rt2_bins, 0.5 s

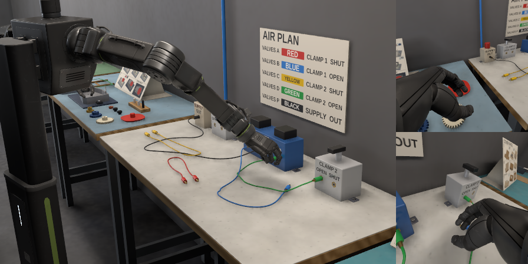R 421 -636 83, 45 7 -89, 16 -99 0, 18, tips 12 24 105, 20 55 105, 5 55 105, -8 33 55, -18 33 50. L 362 378 152, 4 -59 -81, -97 17 -17, 24, tips 13 -21 104, 20 -58 105, 6 -58 105, -8 -34 55, -18 -33 50. Base. Camera -743 -1594 688, 63 71 -32, 74 -68 -5

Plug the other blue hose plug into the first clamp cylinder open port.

0 113 82 105 123 182 161 199 128 128 128 128 128 128 128 128 128 128 128 128 128 128 128 128 128 128 128 128 128 178 128 128 128 128 128 128 128 128 128 128 128 128 128 128 128 128 128 128
